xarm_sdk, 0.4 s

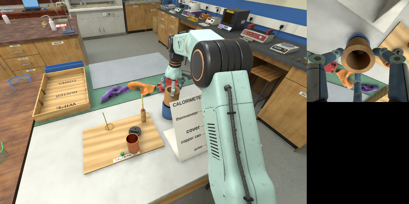R 582 -170 199, 0 0 -100, 0 100 0, 77, tips 0 -46 147, 41 24 146, -40 22 146. Base. Camera 45 177 679, 68 -29 -67, -40 -92 0
arm.set_servo_cartesian([581.7, -170.2, 198.6, -180.0, -0.2, -179.9])
arm.set_gripper_position(461)
arm.move_thumb(0.0, -46.4, 146.5)
arm.move_index(40.8, 24.3, 146.1)
arm.move_middle(-40.0, 22.2, 146.2)
base.move(0.0, 0.0, 0.0)

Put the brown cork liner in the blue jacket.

arm.set_servo_cartesian([581.7, -170.4, 193.3, -179.6, -0.2, -179.9])
arm.set_gripper_position(373)
arm.move_thumb(0.0, -26.3, 142.4)
arm.move_index(12.1, 11.8, 138.1)
arm.move_middle(-12.0, 8.2, 138.2)
base.move(-0.1, 0.2, 0.0)
